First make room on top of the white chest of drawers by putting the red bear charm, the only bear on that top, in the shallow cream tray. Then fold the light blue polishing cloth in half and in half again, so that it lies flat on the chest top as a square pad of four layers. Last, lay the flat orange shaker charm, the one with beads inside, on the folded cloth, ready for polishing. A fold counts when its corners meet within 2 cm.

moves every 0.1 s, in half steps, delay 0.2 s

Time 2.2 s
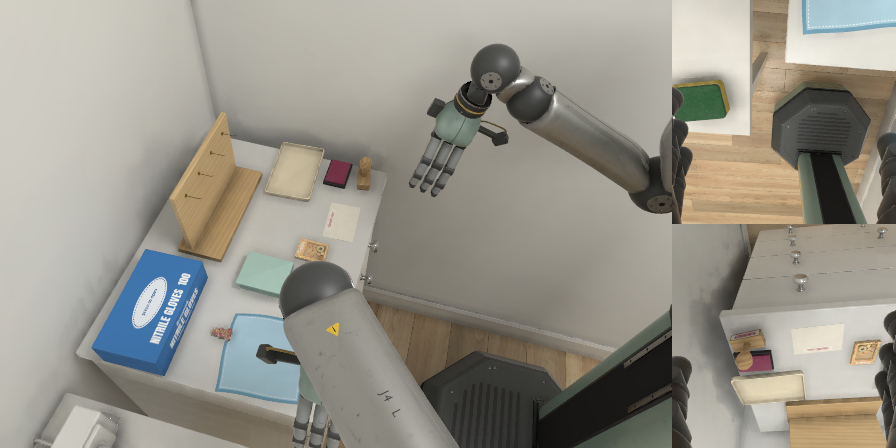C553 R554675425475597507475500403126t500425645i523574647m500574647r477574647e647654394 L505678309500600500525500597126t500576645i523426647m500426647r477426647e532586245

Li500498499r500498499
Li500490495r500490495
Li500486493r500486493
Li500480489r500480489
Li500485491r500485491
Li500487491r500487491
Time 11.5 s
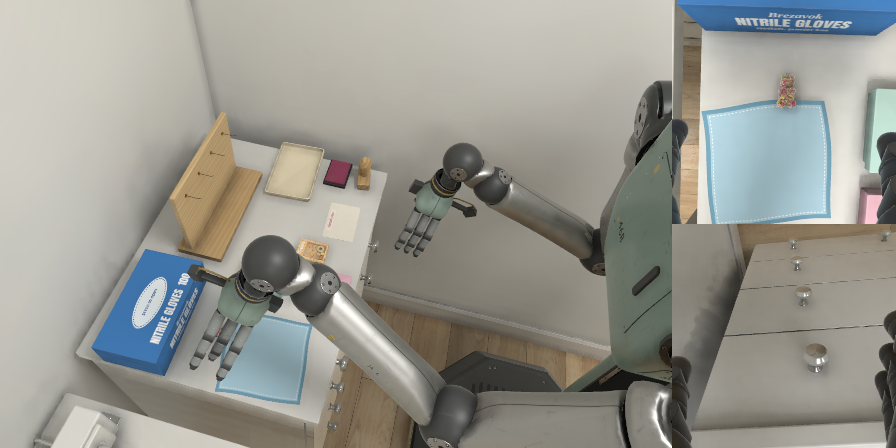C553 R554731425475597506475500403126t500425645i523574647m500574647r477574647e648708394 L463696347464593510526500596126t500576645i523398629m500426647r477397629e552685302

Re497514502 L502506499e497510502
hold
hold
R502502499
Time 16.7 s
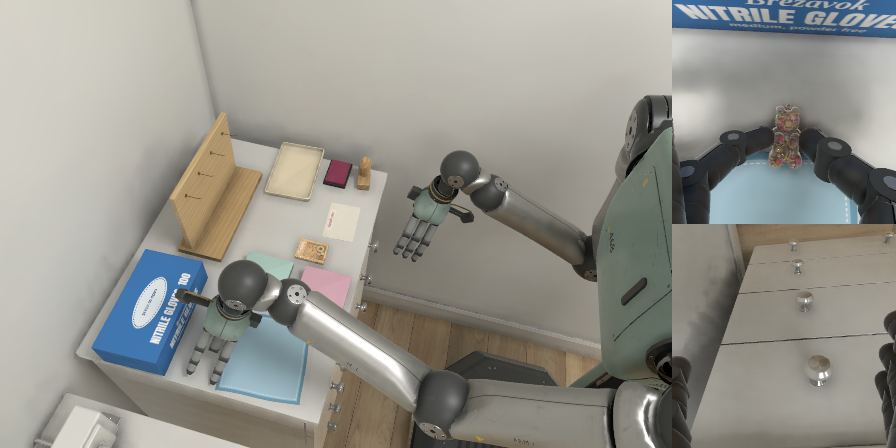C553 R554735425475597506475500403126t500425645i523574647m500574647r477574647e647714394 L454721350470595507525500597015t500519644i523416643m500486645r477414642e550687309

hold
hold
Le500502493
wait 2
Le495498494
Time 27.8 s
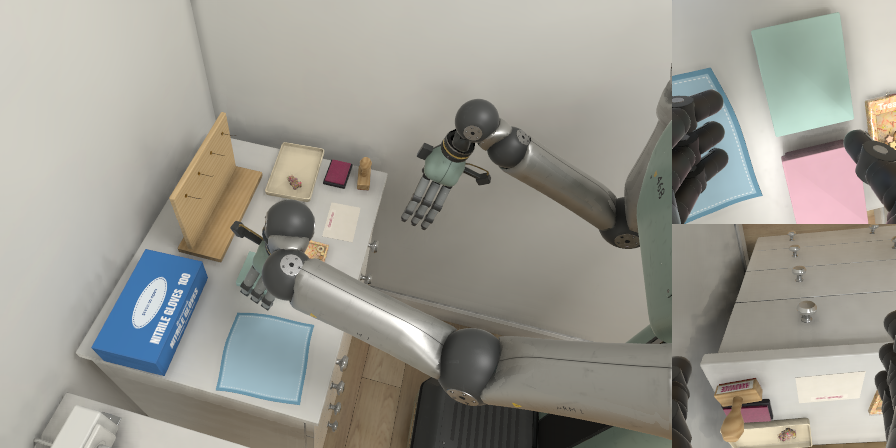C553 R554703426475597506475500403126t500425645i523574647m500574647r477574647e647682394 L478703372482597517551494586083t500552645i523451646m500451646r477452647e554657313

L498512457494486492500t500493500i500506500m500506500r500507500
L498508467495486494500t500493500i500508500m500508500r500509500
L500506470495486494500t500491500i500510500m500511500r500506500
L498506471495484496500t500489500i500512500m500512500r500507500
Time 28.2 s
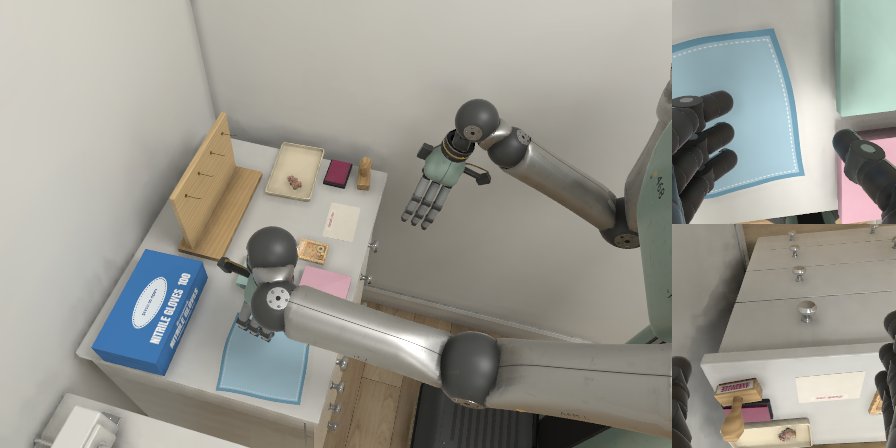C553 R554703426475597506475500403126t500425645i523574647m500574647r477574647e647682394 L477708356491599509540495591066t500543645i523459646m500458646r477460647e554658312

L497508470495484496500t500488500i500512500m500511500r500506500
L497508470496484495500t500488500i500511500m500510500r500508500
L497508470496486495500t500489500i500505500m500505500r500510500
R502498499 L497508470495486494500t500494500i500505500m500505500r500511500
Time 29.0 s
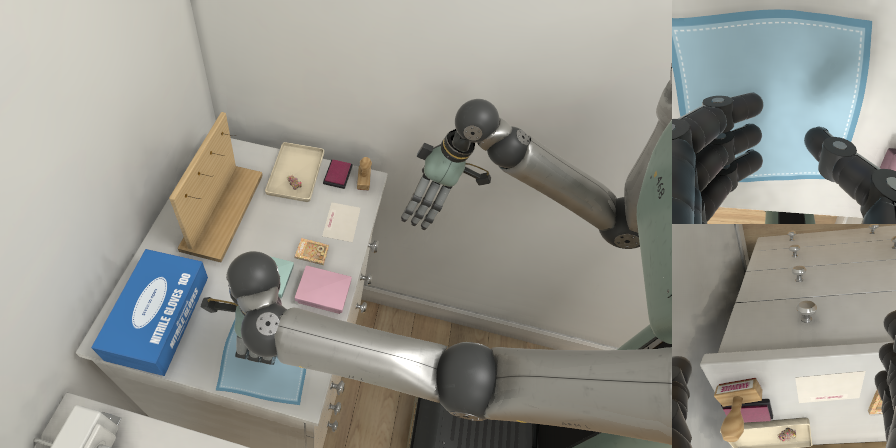C553 R554703425475597506475500403126t500425645i523574647m500574647r477574647e647682394 L476712343499600502519498598029t500524645i523477647m500477646r477478647e553658308

Lt500498500i500501500m500501500
Lt500495498i500503499m500502499r500503499
Lt500498500i500502500m500501500r500501500
L504500499t500499500i500501500m500499500
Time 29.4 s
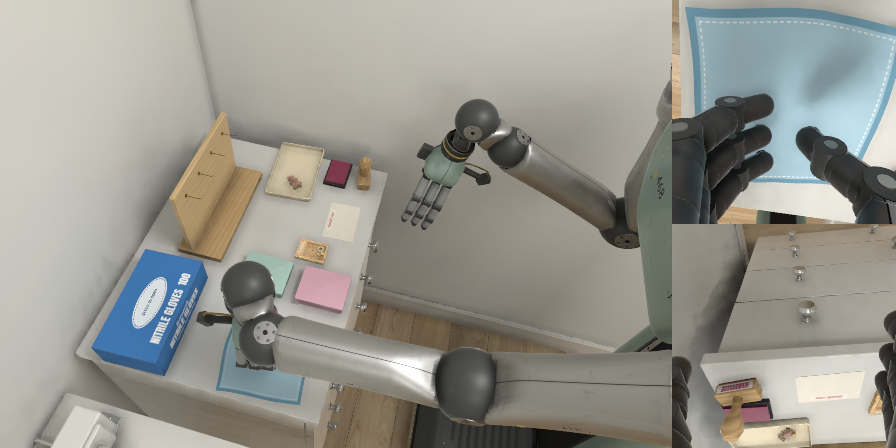C553 R554702425475597506475500403126t500425645i523574647m500574647r477574647e647682394 L475713339501600500511499599016t500517645i523484647m500484647r477486647e552658307

L504516499t500499500m500500501r500501500
L503530500t500499500i500501500m500501500
L502534499498500501500t500498500i500503500m500504500
L505530496498502501500i500501500m500501500
L516516488500504500500i500501500m500501500
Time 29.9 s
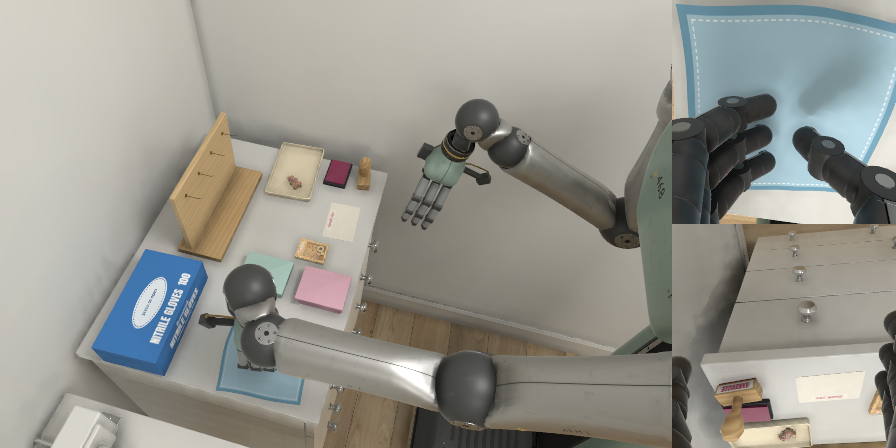C553 R554702426475597506475500403126t500425645i523574647m500574647r477574647e647682394 L475717340501600500511500599013t500515645i523486646m500484647r477488647e552659305

L528504481501506502500r500501500
L536504475500506500500t500499500i500501500m500501500
L538504474499506498500
L537504472499506498500
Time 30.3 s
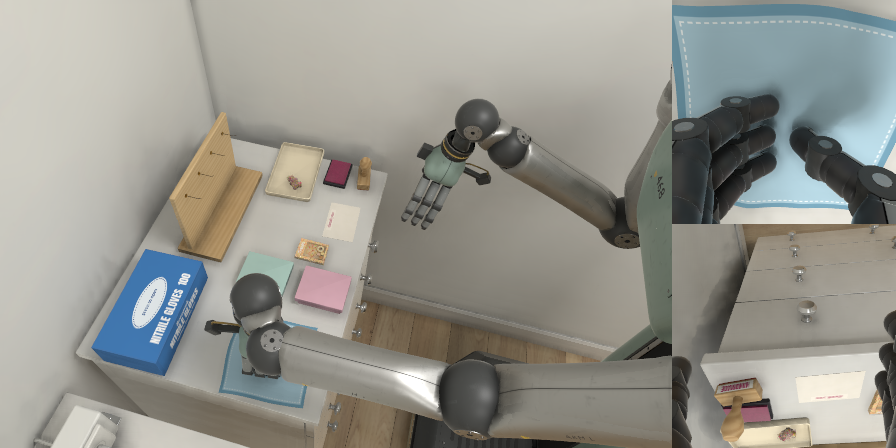C553 R554702426475597506475500403126t500425645i523574647m500574647r477574647e647682394 L478721338500600500514500599009t500513644i523488646m500487646r477489646e555662303

L537504472500508500500t500499500
L537504472500508500500r500501500
L537504472499506498500
L534504475499506498500
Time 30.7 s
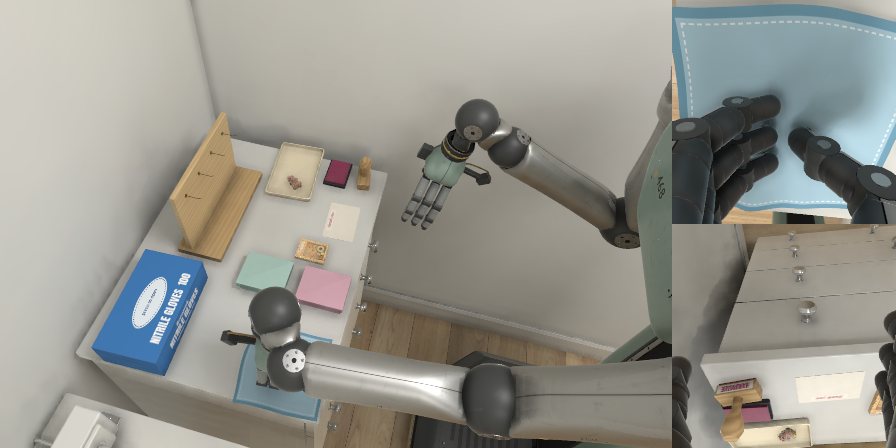C553 R554703425475597506475500403126t500425645i523574647m500574647r477574647e647682394 L485721332499600500519500598006t500512644i523489646m500488646r477490646e564667304

L528504481499506498500
L519504488
hold
hold
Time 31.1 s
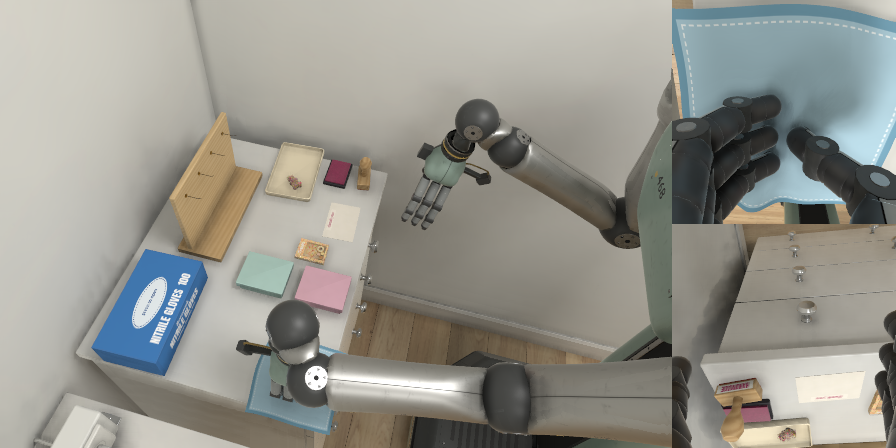C553 R554702425475597506475500403126t500425645i523574647m500574647r477574647e647682394 L492721328499600500523500597005t500511644i523489646m500488646r477491646e571671307

hold
R502492499e500494500 L503498498r500499500e501498492
R502478499e500480500 L503484498t500501500e501484492
R502464499e500466500 L503466498e499466496
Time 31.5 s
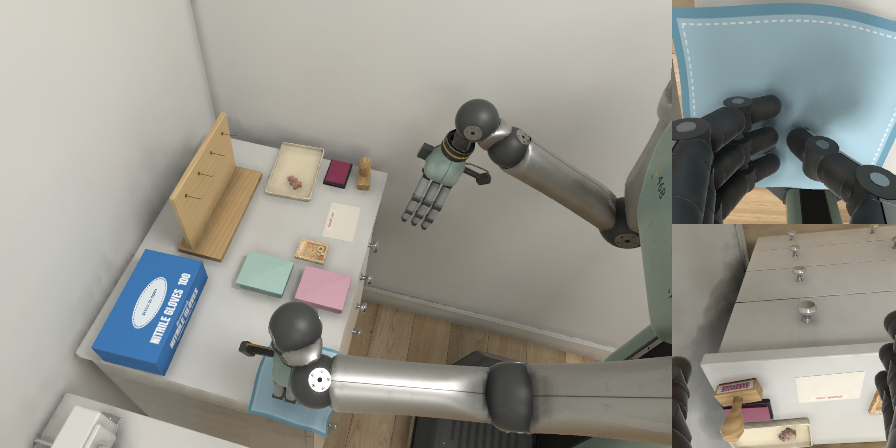C553 R554702426475597506475500403126t500425645i523574647m500574647r477574647e647682394 L492721327500600500524500597005t500511644i523489646m500488646r477491646e571671307

R502460499e500458500 L502458499t500502501m500501501r500498501e498458497
R502466499e500464500 L502464499e498464497
R502480499e500480500 L502478499m500501500e496478498
Re500494500 L502492499r500499500
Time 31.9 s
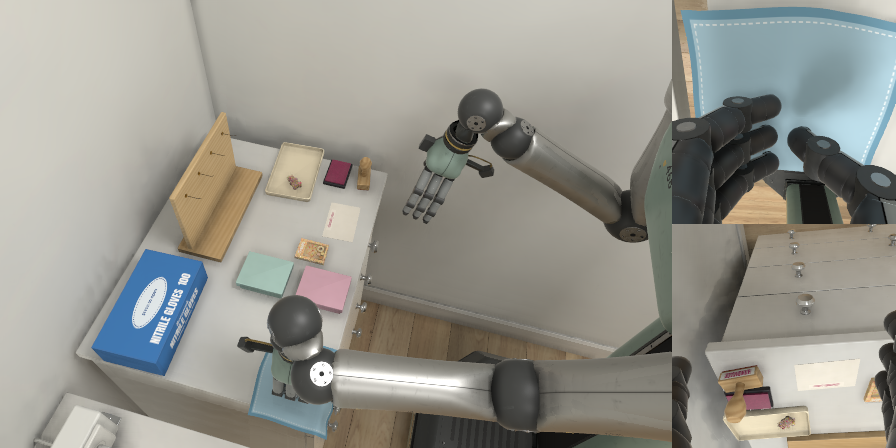C553 R554696425475597507475500403126t500425645i523574647m500574647r477574647e647675394 L492715327500600500524500597006t500512644i523489646m500488647r477490646e572665306

hold
hold
hold
L500496490510500497500t500502500i500498500m500498500r500498500
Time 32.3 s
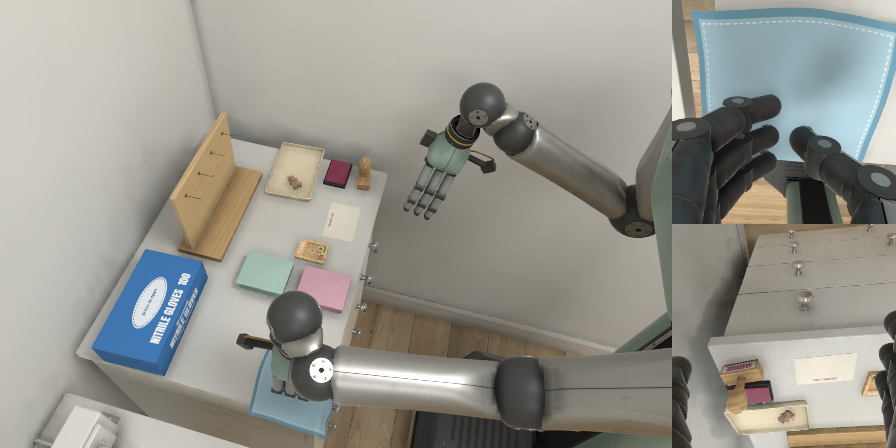C553 R554694425475597506475500403126t500425645i523574647m500574647r477574647e647673394 L492712327500600499524500597006t500513645i523489646m500489647r477489647e572662306

L498496481519500496500i500497500m500497500r500497500
L499498486513500498500t500502500e506502508
L502500493504500499500e513510490
L503498498e515512484
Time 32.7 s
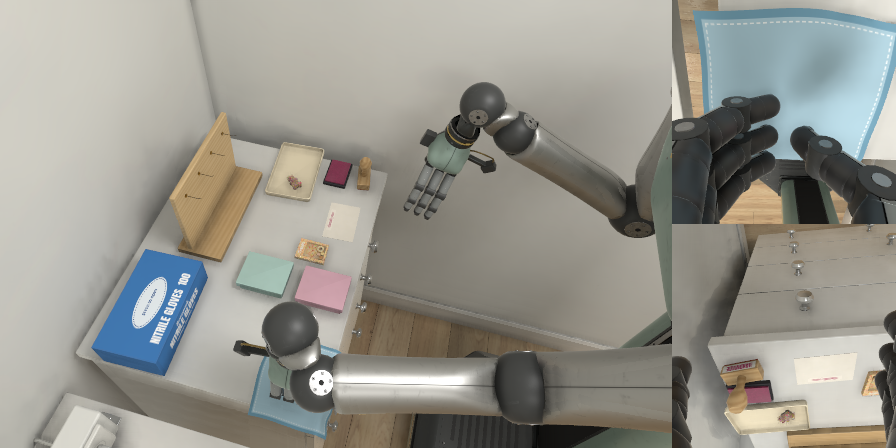C553 R554693425475597506475500403126t500425645i523574647m500574647r477574647e647673394 L492712325502600507524493597009t500514645i523488646m500488647r477487647e572662308

Le514510482
Le512510483
hold
Le508508484
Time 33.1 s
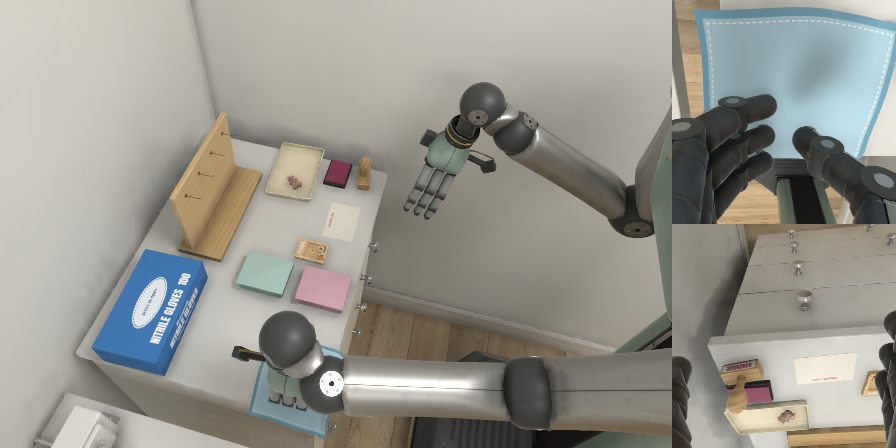C553 R554693425475597506475500403126t500425645i523574647m500574647r477574647e647673394 L492712324503600509524491597011t500515645i523486646m500486647r477486647e575664306

hold
Le506506481
hold
Lt500501500i500499500m500499500e501504484
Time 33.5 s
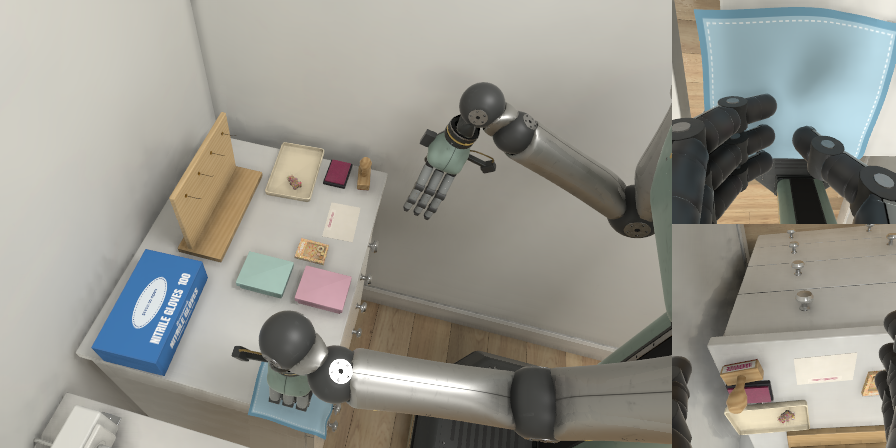C553 R554693425475597506475500403126t500425645i523574647m500574647r477574647e647673394 L492712324503600509524491597011t500515645i523486646m500486647r477486647e577666303

L500498490512500499500t500504500i500497500m500497500r500497500
L496496475524500495500
L498496481519500496500t500503500e496494518
L500498493e495500496
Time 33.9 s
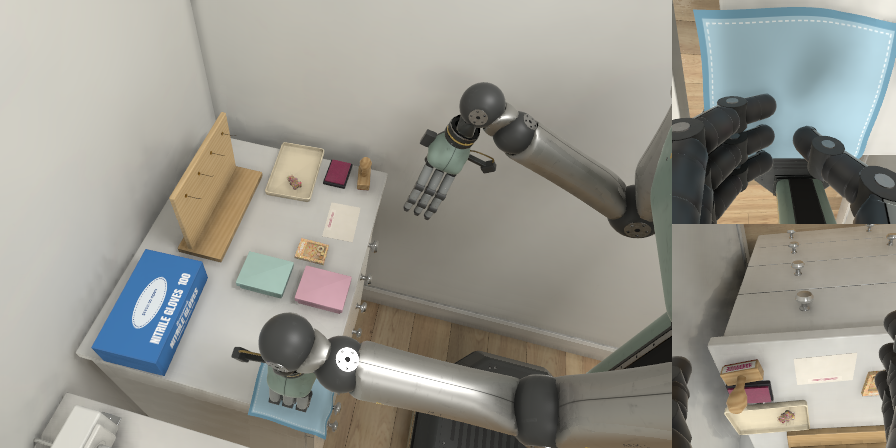C553 R554693425475597506475500403126t500425645i523574647m500574647r477574647e647673394 L492712324503599510524490597012t500516645i523486646m500486647r477486647e579666302

Le496502488
hold
L502498496504498499500t500502500i500498500m500498500r500498500e494498495
L498498484515498496500t500503500i500497500m500497500r500497500
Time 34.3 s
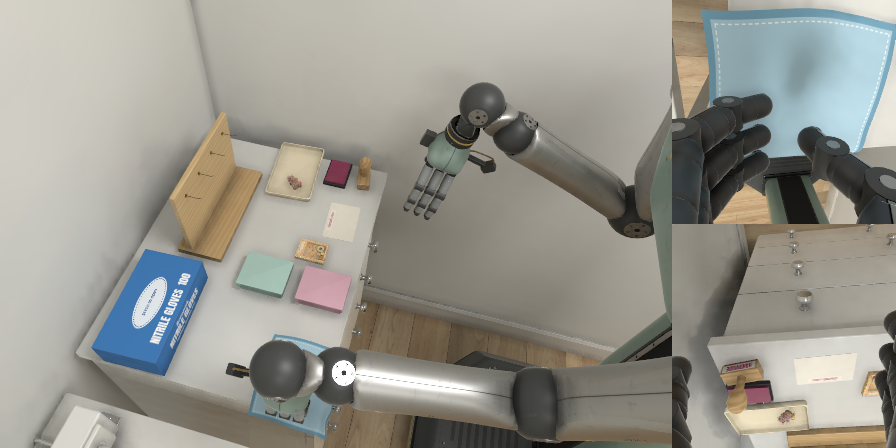C553 R554693425475597506475500403126t500425645i523574647m500574647r477574647e647673394 L491712321505598521523479595018t500519645i523483646m500483647r477483647e578666303

L494496472525500494500t500502500i500498500m500498500r500498500
L494496469531500492500t500504500i500495500m500495500r500496500
L496498471532500493500t500502500i500498500m500498500r500498500
L496504471531500494500t500505500i500495500m500495500r500495500
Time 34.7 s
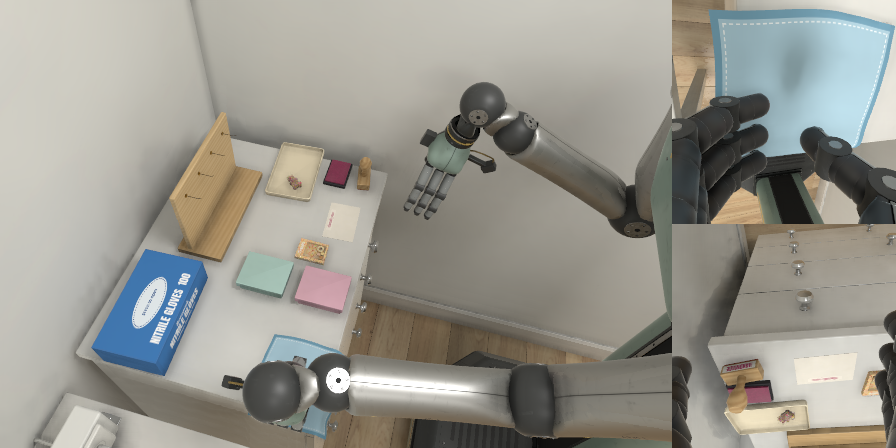C553 R554693425475597506475500403126t500425645i523574647m500574647r477574647e647673394 L491712318508595531522468592022t500521645i523481646m500481647r477481647e576664305

L496510471530500493500t500502500i500499500m500499500r500499500
L494516469531500492500t500504500i500496500m500496500r500496500
L496518471530500493500t500501500i500499500m500499500r500499500
L496518475524500495500t500504500i500496500m500495500r500495500
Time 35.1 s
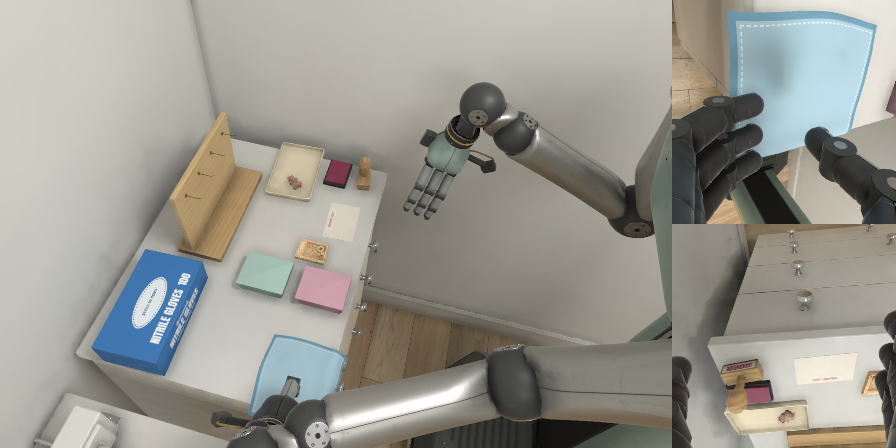C553 R554693425475597506475500403126t500425645i523574647m500574647r477574647e647673394 L489712312512584553519445581029t500524645i523477646m500477647r477477647e568659309

L498514481518500497500t500506500i500494500m500494500r500494500
L500506490
hold
hold
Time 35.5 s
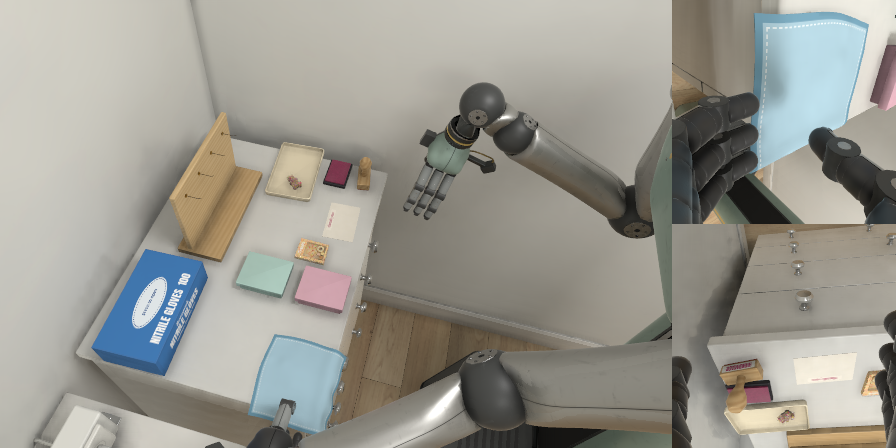C553 R554693425475597507475500403126t500425645i523574647m500574647r477574647e647673394 L488716308516571568516430569036t500528645i523474647m500473647r477473647e559655305

L504498502500500500500
R503500500 L502504503
L503520508i500501500
L505532514t500499500m500501500r500501500
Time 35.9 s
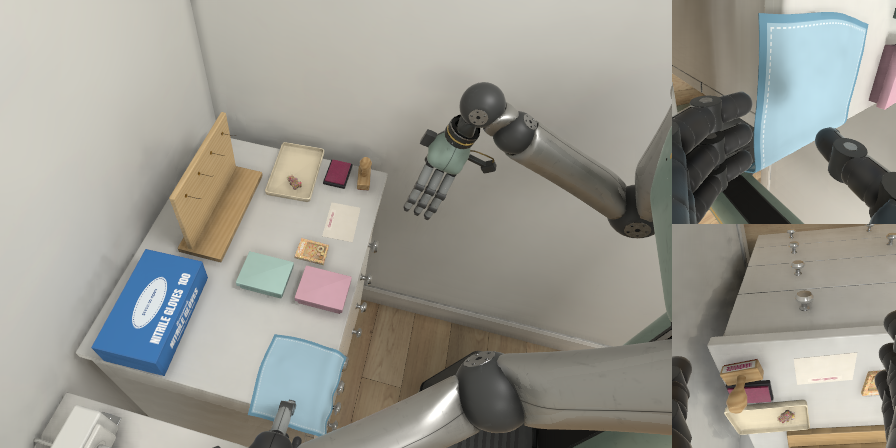C553 R554693425475597506475500403126t500425645i523574647m500574647r477574647e647673394 L488717307516571569516429569043t500531645i523470647m500470647r477470647e559655304

L508534517
L508530521t500497500i500502500m500503500r500503500
L509516526t500497499i500501500m500502500r500502500
L508502524t500499500m500501500r500501500
